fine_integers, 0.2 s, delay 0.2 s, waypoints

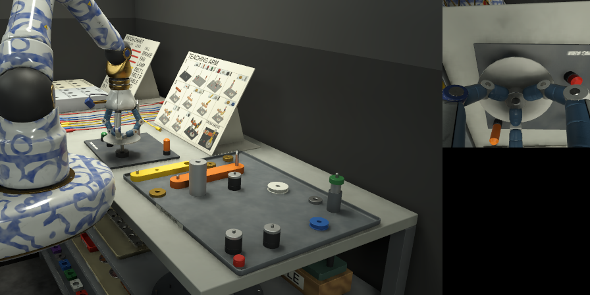R 354 347 67, 0 0 -100, 48 88 0, 23, tips 0 -20 131, 17 9 131, -17 9 131. Base. Camera -49 -956 499, 47 82 -32, 87 -49 3
35402,34749,6727,7713,30418,-33,2256,0,-1999,13080,1682,886,13111,-1671,872,13141,0,0,0

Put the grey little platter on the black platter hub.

35402,34749,6327,7704,30423,-25,897,0,-1381,12746,649,389,12405,-652,224,12509,1,1,0
